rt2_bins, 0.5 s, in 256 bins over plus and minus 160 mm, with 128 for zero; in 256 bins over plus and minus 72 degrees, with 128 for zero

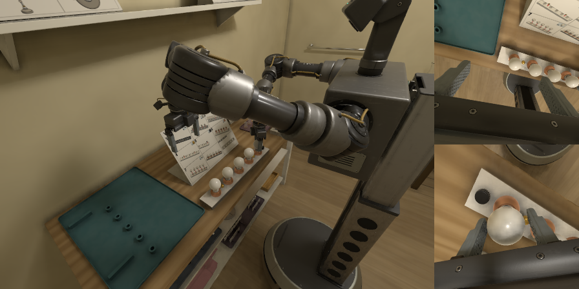R 417 -49 76, 0 0 -100, -64 77 0, 63. L 521 360 323, 0 0 -100, 0 -100 0, 110. Base. Camera 65 755 722, 50 -63 -59, -81 -58 -7

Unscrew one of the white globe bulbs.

0 128 128 128 128 128 128 127 128 128 128 128 128 128 0 128 128 128
